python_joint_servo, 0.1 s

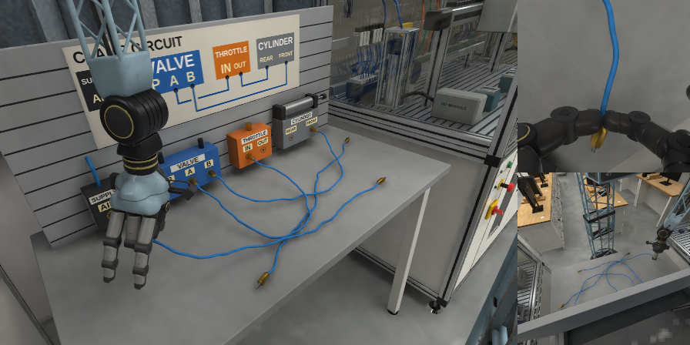R joints -14 77 4 108 -3 -12 -98, 563 181 108, 10 10 -99, -44 90 5, 0, tips 0 -13 158, 30 98 175, 0 8 160, -30 98 175. Torso joints 936. Base. Camera 60 429 555, 54 -67 -51, -80 -59 -6
arm.servo_j([-0.243, 1.349, 0.066, 1.882, -0.058, -0.212, -1.715])
arm.gripper.move(0.000)
arm.move_thumb(0.000, -0.013, 0.158)
arm.move_index(0.030, 0.098, 0.175)
arm.move_middle(0.000, 0.008, 0.160)
arm.move_ring(-0.030, 0.098, 0.175)
torso.move(0.936)
base.move(0.000, 0.000, 0.000)

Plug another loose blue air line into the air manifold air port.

arm.servo_j([-0.271, 1.360, 0.041, 1.794, 0.041, -0.149, -1.625])
arm.move_thumb(0.000, -0.005, 0.152)
arm.move_index(0.030, 0.094, 0.177)
arm.move_middle(0.000, -0.006, 0.151)
arm.move_ring(-0.030, 0.095, 0.176)
